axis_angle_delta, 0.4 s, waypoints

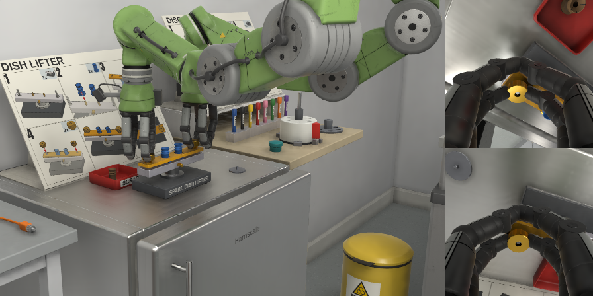R 491 -117 88, -1 0 -100, -22 98 0, 0, tips 18 -2 144, 18 4 145, -18 13 146, -18 -16 146. L 538 37 91, 0 0 -100, 49 -87 0, 0, tips 18 4 145, 18 -3 145, -18 -16 145, -18 13 145. Base. Camera -214 927 422, 51 -82 -27, -85 -53 1

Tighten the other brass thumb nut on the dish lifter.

right position: -0.1 0.1 0.1; rotation: -0.03 -0.02 -1.00 6.3; thumb: 0.0 2.7 -1.9; index: 0.0 -3.9 -3.1; middle: 0.0 -4.3 -3.0; ring: 0.0 4.2 -2.9
left position: 0.0 0.0 0.0; rotation: -0.16 0.50 0.85 0.2; thumb: 0.0 -2.7 -1.9; index: 0.0 3.8 -3.1; middle: 0.0 4.0 -2.6; ring: 0.0 -4.1 -2.8
base: 0.0 0.0 0.0
